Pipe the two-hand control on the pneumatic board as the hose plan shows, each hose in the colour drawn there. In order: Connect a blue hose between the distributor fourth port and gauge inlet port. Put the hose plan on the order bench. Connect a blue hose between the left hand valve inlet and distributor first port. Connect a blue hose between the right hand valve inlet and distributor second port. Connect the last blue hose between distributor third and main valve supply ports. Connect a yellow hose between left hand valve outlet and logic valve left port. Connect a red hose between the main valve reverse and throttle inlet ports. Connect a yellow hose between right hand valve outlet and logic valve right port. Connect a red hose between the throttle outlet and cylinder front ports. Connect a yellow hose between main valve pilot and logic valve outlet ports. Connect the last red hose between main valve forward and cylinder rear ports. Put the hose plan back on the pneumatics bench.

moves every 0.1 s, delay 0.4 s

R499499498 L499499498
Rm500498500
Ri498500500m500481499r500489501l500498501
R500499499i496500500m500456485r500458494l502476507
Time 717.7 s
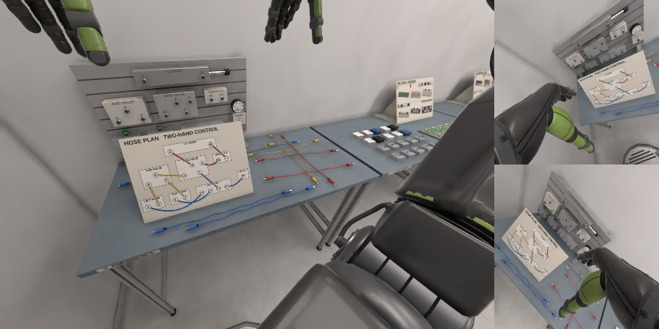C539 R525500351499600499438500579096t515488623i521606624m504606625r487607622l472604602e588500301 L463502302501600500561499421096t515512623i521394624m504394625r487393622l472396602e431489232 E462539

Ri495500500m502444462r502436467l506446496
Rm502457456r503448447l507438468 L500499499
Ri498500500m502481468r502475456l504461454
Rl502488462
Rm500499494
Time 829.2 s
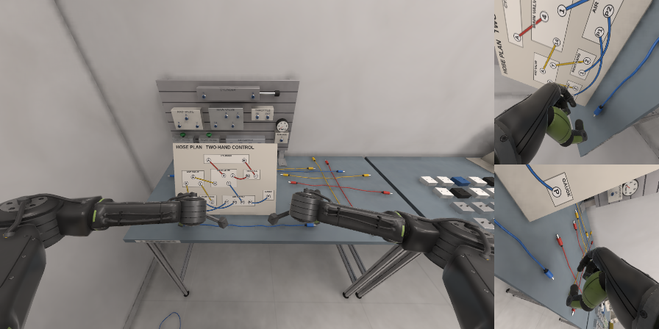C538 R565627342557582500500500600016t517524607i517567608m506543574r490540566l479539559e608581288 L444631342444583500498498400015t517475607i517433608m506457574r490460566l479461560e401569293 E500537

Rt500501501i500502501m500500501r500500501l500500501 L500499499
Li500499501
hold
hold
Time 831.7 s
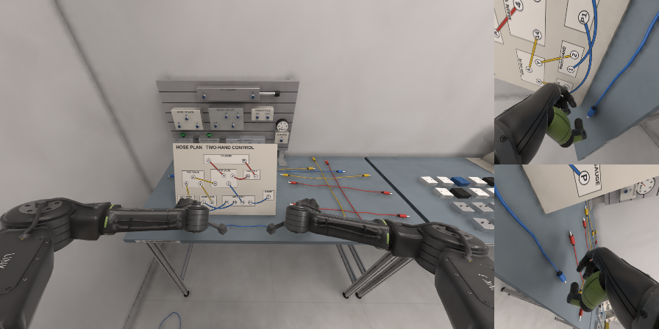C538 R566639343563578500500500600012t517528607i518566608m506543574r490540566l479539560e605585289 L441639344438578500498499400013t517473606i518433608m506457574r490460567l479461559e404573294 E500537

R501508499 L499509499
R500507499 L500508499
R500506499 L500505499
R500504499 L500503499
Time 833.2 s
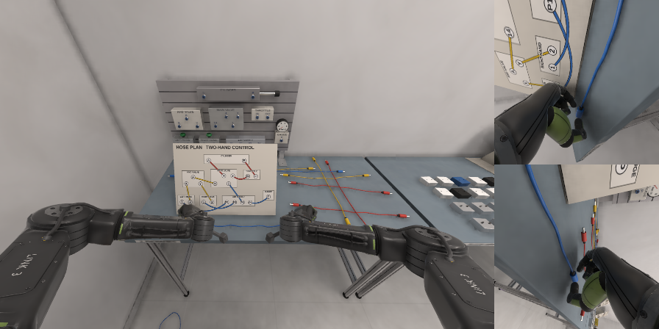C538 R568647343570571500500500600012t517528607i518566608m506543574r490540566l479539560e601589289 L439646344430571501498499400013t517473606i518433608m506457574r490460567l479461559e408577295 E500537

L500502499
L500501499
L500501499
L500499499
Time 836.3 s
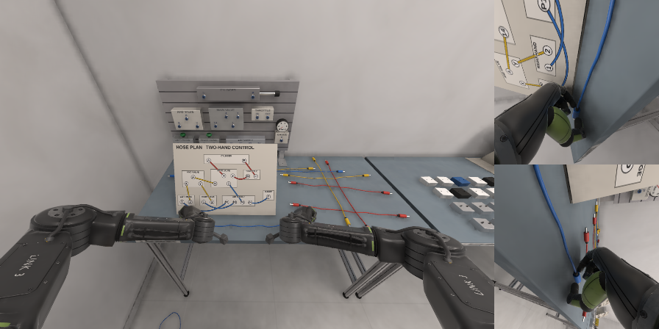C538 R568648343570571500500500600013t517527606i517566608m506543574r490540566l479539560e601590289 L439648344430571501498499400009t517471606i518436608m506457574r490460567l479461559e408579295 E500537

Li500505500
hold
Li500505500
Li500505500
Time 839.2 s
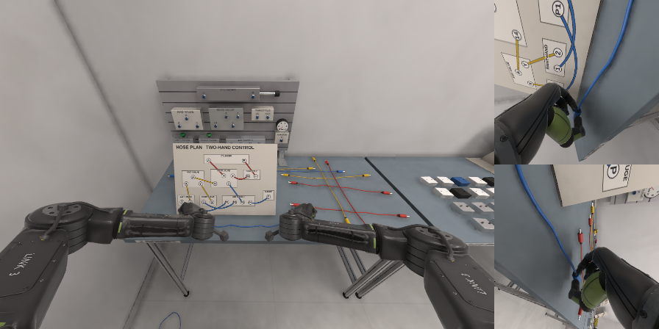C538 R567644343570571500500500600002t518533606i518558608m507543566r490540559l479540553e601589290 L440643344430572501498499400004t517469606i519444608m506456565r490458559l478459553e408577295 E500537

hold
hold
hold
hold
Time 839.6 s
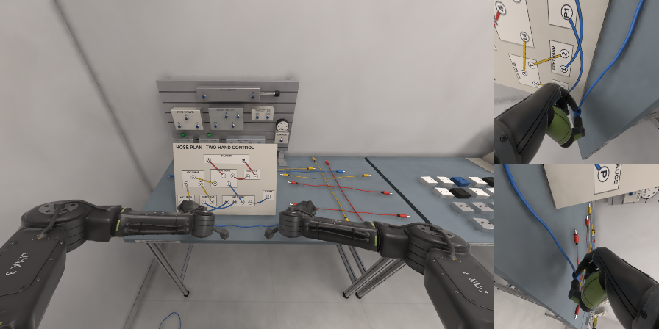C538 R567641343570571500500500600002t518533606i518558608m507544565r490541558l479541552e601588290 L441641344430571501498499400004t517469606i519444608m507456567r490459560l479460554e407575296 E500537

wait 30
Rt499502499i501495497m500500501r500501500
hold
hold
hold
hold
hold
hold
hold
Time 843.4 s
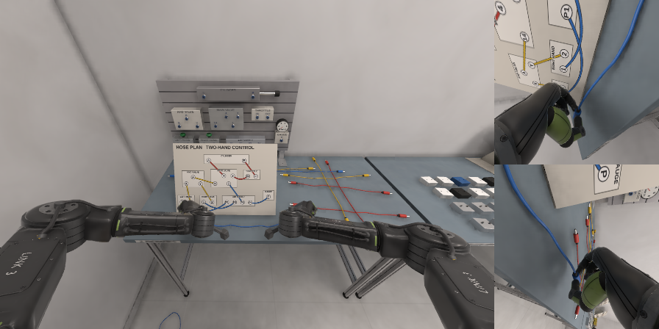C538 R567641343570571500500500600003t517533606i518558608m507544565r490542558l479541552e601588290 L441641344430571501498499400004t517469606i519444608m507456567r490459560l479460554e407576296 E500537

hold
hold
hold
hold
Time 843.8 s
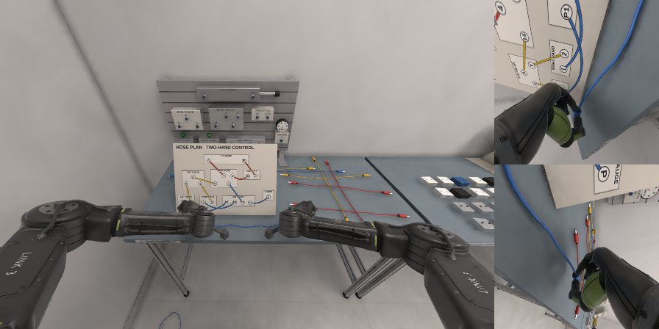C538 R567641343570571500500500600002t517533606i518558608m507544565r490542558l479541552e601588290 L441641344430571501498499400004t517469606i519444608m507456567r490459560l479460554e407576296 E500537

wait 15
R499497499502500500500 L501497499502500500500
R499495499504499500500 L501495499504501500500
R498493499506498500500 L502493499506501500500
R497491499507498501500 L502491498507501499500
R497490499509498501500 L503491498508502499500
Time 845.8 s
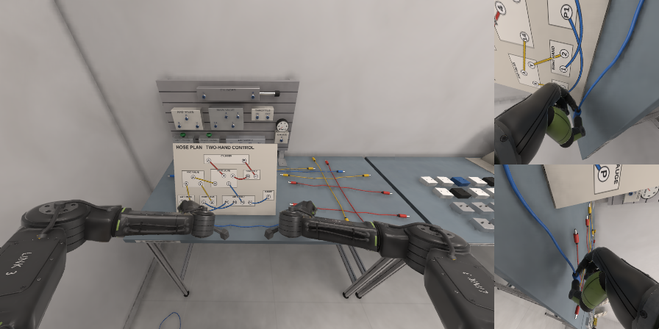C538 R567641343570571500500500600002t517533606i518558608m507544565r490542558l479541552e601588290 L441641344430571501498500400004t517469606i519444608m507456567r490459560l479460554e407576296 E500537

R498490499510498500500 L503491499509502500500
R497490499510498500500 L504491499510501500500e501498501
R496490499509498500500 L504490499510502499500
R497490500509498500500 L504490499510502499500
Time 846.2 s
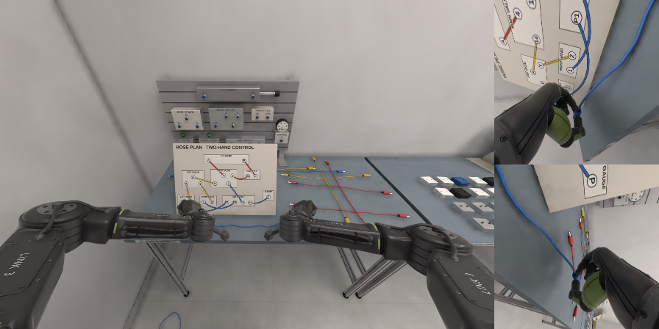C538 R566639343570571507498492600002t517533606i518558608m507544565r490542558l479541552e602588290 L441638344431572508497507400004t517469606i519444608m507456567r490459560l479460554e407575295 E500537

R497491499509498500500 L502491499509501500500
R497491499509498500500 L503491499508501500500
R498491499508499501500e501498502 L503492499508501500500
R499493499506499501500 L502494499506501500500
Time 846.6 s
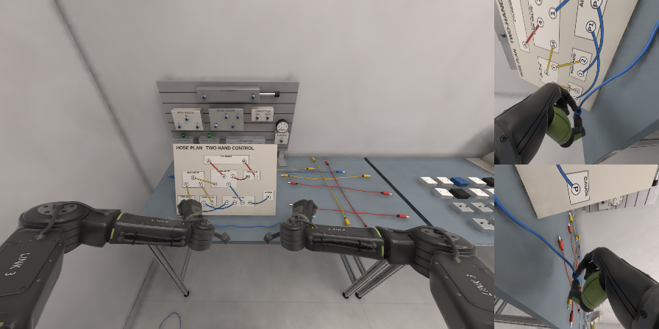C538 R564635344569570520495477597002t517533606i518558608m507544565r490542558l479541552e603588289 L443634345432570521494523403004t517469606i519444608m507456567r490459560l479460554e406575295 E500537

R499495499504499500500 L501495499504501500500
hold
hold
hold
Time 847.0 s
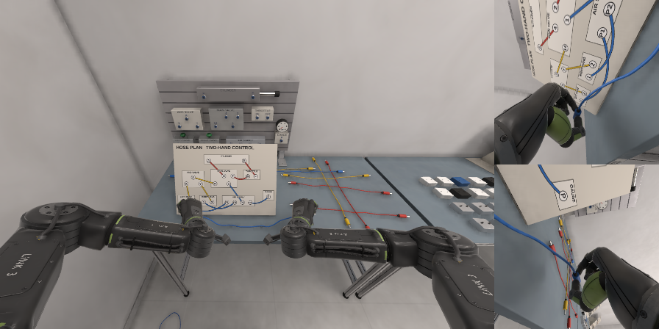C538 R563631344568567530493465593002t517533606i518558608m507544565r490542558l479541552e604587289 L444631345432567530492534406004t517469606i519444608m507456567r490459560l479460554e406576295 E500537

hold
R499498499502499500500 L501498499502501500500
R498496499504498501500 L502496499504502499500
R498495499506498501500 L502495499506503499500e499498500
R498494499508497501500 L502494499508503499500
R498494498509496501500 L502493499509504498500
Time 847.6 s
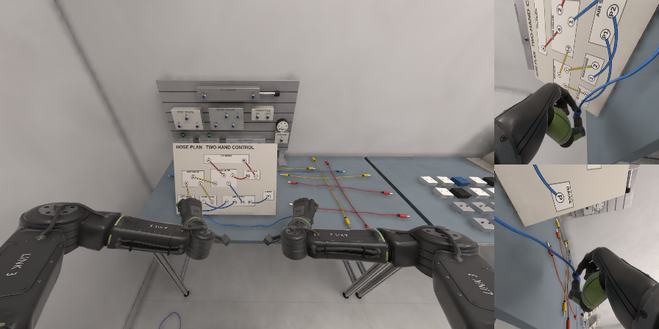C538 R563630345568566532492463592002t517533606i518558608m507544565r490542558l479541552e604587289 L444630345433566532492537407004t517469606i519444608m507456567r490459560l479460554e406576295 E500537

R497493498510496502500 L502493499509504498500
R497493499510496502500 L503493499510504498500
R497493499510496502500 L503493499510504498500
R497493499510495502500 L502493499510505498500
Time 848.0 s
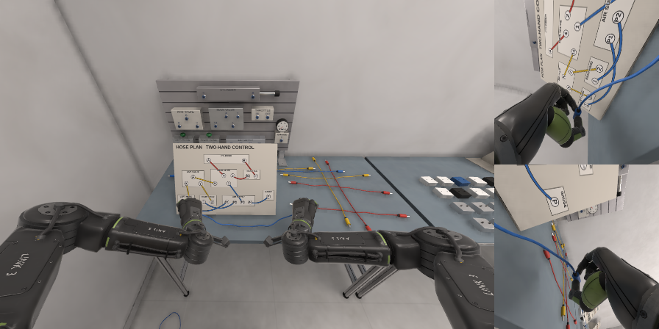C538 R562628345565564540490455589002t517533606i518558608m507544565r490542558l479541552e605587288 L445628346435564540489544411004t517469606i519444608m507456567r490459560l479460554e406576295 E500537

R497494499510495501500 L502493499510505498500
R498494499509496501500 L503493498509504499500e497506495
R498494499508497501500 L503494498508503499500
R498495499506498501500 L501496499506502499500e497508495
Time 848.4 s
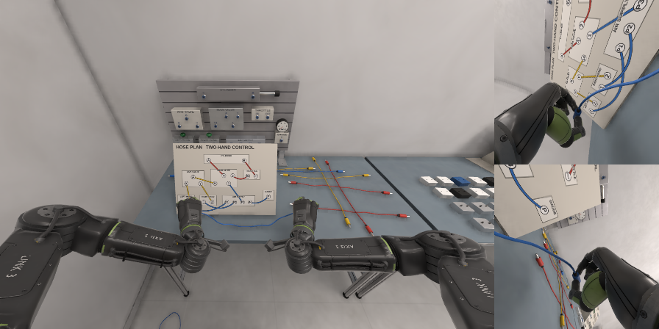C538 R561625345561559553486442580002t517533606i518558608m507544565r490542558l479541552e606588286 L447625346440560553485557419004t517469606i519444608m507456567r490459560l479460554e405576294 E500537

R498497499504498501500 L501497500505502499500
hold
hold
hold
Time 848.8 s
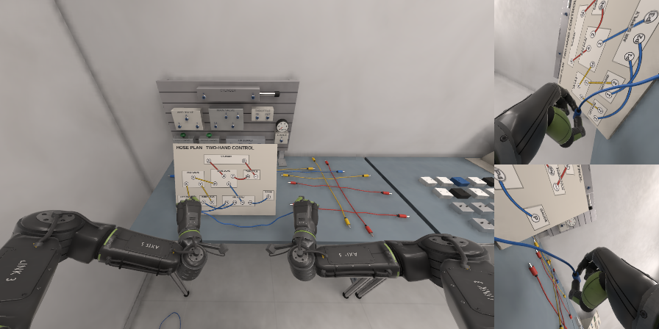C538 R560624346557553563483433572002t517533606i518558608m507544565r490542558l479541552e608589285 L448623346444554563482566427004t517469606i519444608m507456567r490459560l479460554e403579292 E500537

hold
hold
hold
hold
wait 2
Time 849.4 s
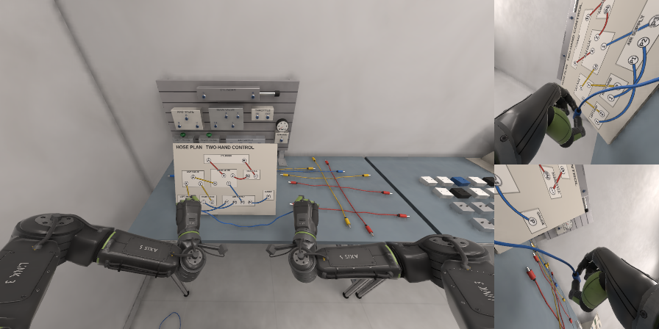C538 R559622346555551567482429568002t517533606i518558608m507544565r490542558l479541552e608589285 L448622347446551567481570432004t517469606i519444608m507456567r490459560l479460554e403580291 E500537

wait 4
R498496500499499499500t500503498i501496498e500495503 L499496500499501501500i501505498r500500501e495500496
R496493500498497498500m500500499r499501499 L499493500497503502500t499497499i501506497r499500500l500499499
R494490501496495498500 L499491501495505502500m500500498r499499498e487495491
R493488502494494497500 L499488502494507503500l500499498
R491485503494493496500 L499487502494508504500m500500497r500499498
R490485503493492496500 L499485503494508504500t500498498
R491486503493491496500 L499485503493508504500
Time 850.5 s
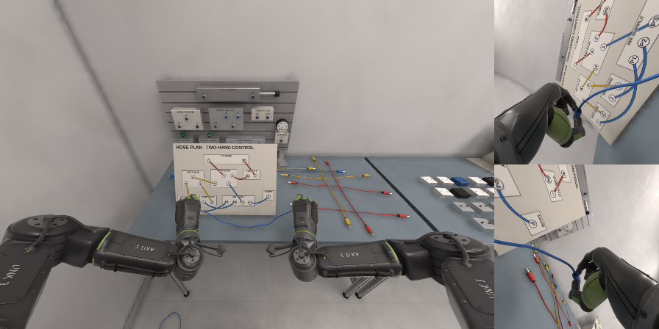C538 R558621346554551567479431569002t517534606i519558608m507544565r490542558l479541552e608587285 L448621347446551567479569430004t517469607i519445608m507456567r490459560l479460554e401579290 E500537

R491485503493491496500 L499484503493508504500
R490485503493492496500 L500485503493508504500
R490485503493492496500e503482504 L500485503493508504500
R490485503493492496500 L499485503492508504500
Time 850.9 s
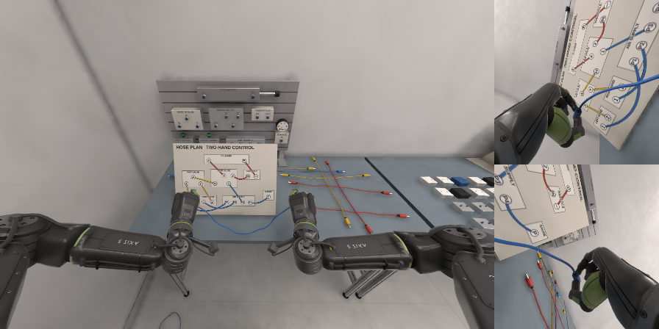C538 R554615348549555567467440573002t517534606i519558608m507544565r490543558l479541552e610582286 L448615349451555568466559427003t517468607i518444609m507456564r490458558l479459553e395574286 E500537

R491485503492492496500 L498485504492508504500
R490485503492492497500 L499485503493508504500
R490484503493492497500 L499485503493508504500
R490484503493491496500 L499485503493508504500
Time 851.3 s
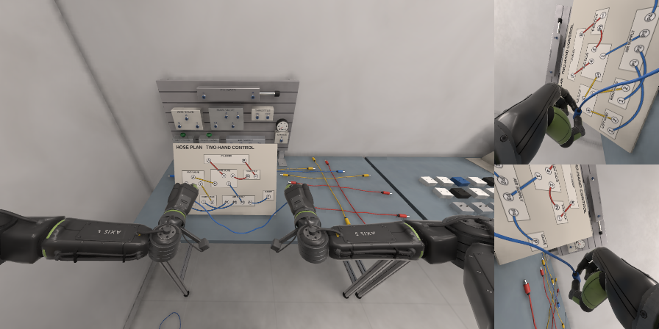C538 R549610350545559567454450574002t517534606i519558608m507544565r490543558l479541552e612575287 L448609350456560567454549426003t517468607i518444609m507456564r490458558l479459552e389566283 E500537

R491485503493492496500 L499485503493508504500
R492486503493493496500t501503498i501495497m500501499r500500499l500500499 L499486503493508504500
R493488503494493497500i501495498e499483503 L499487502494507503500e497483494
R494490502496495498500 L500489501496505502500
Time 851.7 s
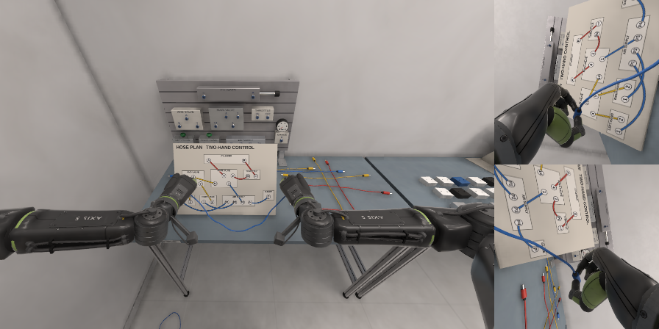C538 R545605351541564566445460573002t517534606i519558608m507544565r490543558l479541552e613568288 L448605352459564565444539427003t517468607i518444609m507456564r490458558l479459552e385558278 E500537

R496493500497497499500 L500492501497503501500
hold
R500497500500499500500 L501498499
hold
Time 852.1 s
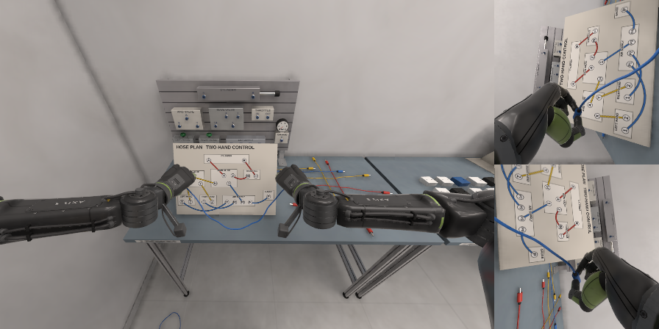C538 R541598353537568563434472569003t518534606i519558608m507545564r490542557l478541552e614560289 L448598354463568563433527431003t517468607i518444609m507456564r490458558l479459552e383551274 E500537

hold
hold
hold
hold
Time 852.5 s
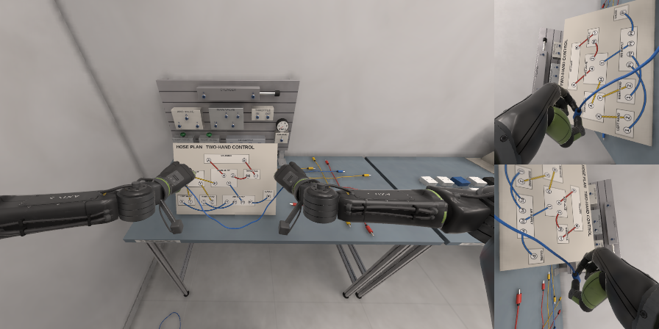C538 R540597353536569563432473568003t518534606i519558608m507545564r490542557l478541551e613558289 L448597354464570562432526431003t517468607i518444609m507456564r490458558l479459552e382549273 E500537

L500500499
hold
L500499499500500501500
hold
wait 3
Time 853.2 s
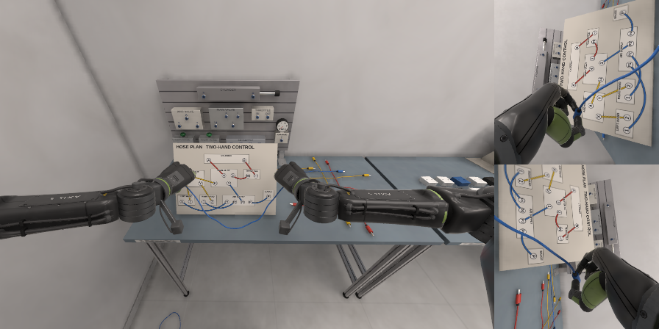C538 R540597353536569563432473568003t518534606i519558608m507545564r490542557l478541551e613558289 L448598354464570562432526432003t517468607i518444609m507456564r490458558l479459552e382549274 E500537

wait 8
R498493499500498500500 L500493499500502501500
R495486500500496500500 L498486500499505502500
R491479501500493500500 L496478501498507503500
R489473501500491500500 L495473502498509504500
R488469502500490500500 L495469502498510505500
R488467502500489500500e501479497 L495467503498510506500r500500499l500500499
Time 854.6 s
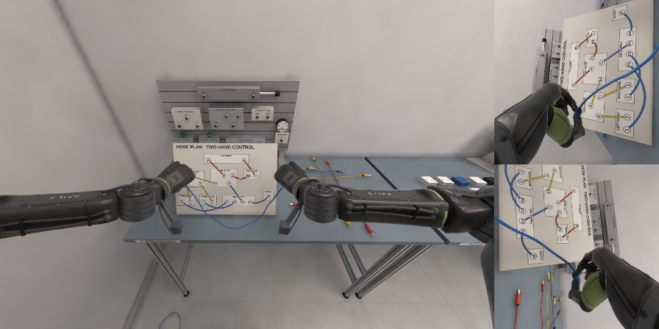C538 R540597353536569563432473568003t518534606i519558608m507545564r490542557l478541551e614558289 L448597354463569562431525432003t517468607i518444609m507456564r490458558l479459552e382548273 E500537

R488466503500489500500 L494466503498511506500t499498498m500499499e498479488
R488465502500489500500 L494466502498511506500
R487465502500489500500 L495465502497511506500
R487467502500489500500t500503499i500495497 L495467502497511506500
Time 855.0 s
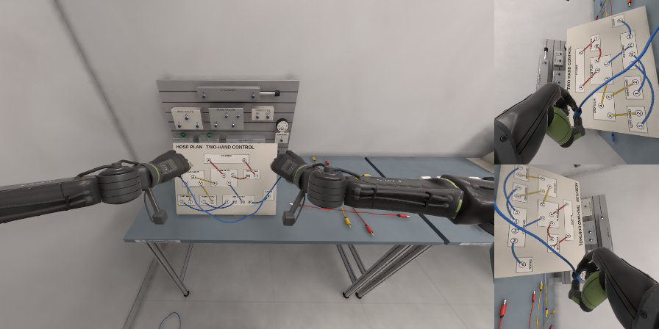C538 R536588354529569567425474560003t518534606i519558608m507545564r490542557l478541551e614552289 L446588355467569564423519439003t517468607i518444609m507456564r490458558l479459552e380543268 E500537

R487466503500489500500 L495465503498511506500r500499499
R487466503500488500500 L494466503497511506500t500496497i502508495
R487466504500488500500 L494465503497511506500t500498498i502506496l500499500
R487466504500489501500t500504498 L495465503498511506500
